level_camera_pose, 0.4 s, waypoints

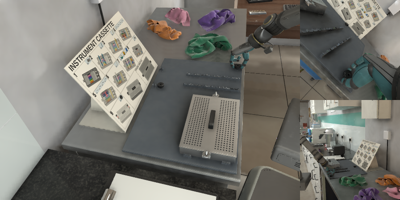R 315 621 864, 0 100 0, -95 0 30, 12, tips 13 21 104, 13 55 105, 5 37 59. Base. Camera 642, -7 67 74, 99 11 0
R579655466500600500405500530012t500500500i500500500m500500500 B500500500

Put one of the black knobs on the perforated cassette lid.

R579652466500600500405500530000t501509498i501491498m500500497
